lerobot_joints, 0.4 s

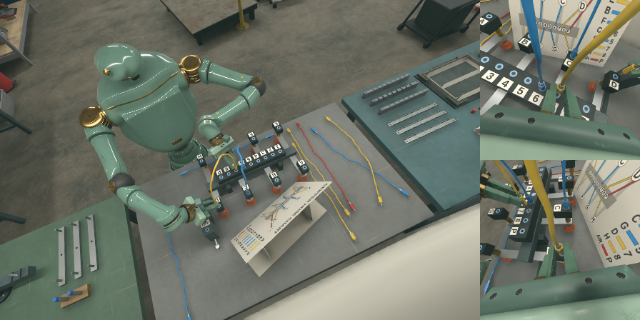R joints 76 10 -52 49 124 -96 -36, 609 -4 174, -6 73 -69, 100 8 0, 15. L joints 84 43 -88 129 69 -111 126, 502 159 174, 71 6 -70, 8 -100 0, 15. Torso joints 345. Base. Camera 989 18 1087, -47 17 -87, 54 83 -13
{"right_j1.pos": 76.3, "right_j2.pos": 10.0, "right_j3.pos": -52.0, "right_j4.pos": 49.1, "right_j5.pos": 123.9, "right_j6.pos": -96.4, "right_j7.pos": -36.5, "right_grip.pos": 13, "left_j1.pos": 84.1, "left_j2.pos": 42.8, "left_j3.pos": -87.9, "left_j4.pos": 129.0, "left_j5.pos": 69.3, "left_j6.pos": -111.0, "left_j7.pos": 126.0, "left_grip.pos": 13, "t1.pos": 344.6, "forward.pos": 0.0, "left.pos": 0.0, "turn_left.pos": 0.0}

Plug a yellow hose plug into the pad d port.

{"right_j1.pos": 75.4, "right_j2.pos": 10.0, "right_j3.pos": -52.0, "right_j4.pos": 49.1, "right_j5.pos": 122.8, "right_j6.pos": -95.4, "right_j7.pos": -37.5, "right_grip.pos": 0, "left_j1.pos": 83.5, "left_j2.pos": 42.5, "left_j3.pos": -88.1, "left_j4.pos": 128.5, "left_j5.pos": 68.2, "left_j6.pos": -110.4, "left_j7.pos": 125.8, "left_grip.pos": 0, "t1.pos": 344.7, "forward.pos": 0.0, "left.pos": 0.0, "turn_left.pos": 0.0}
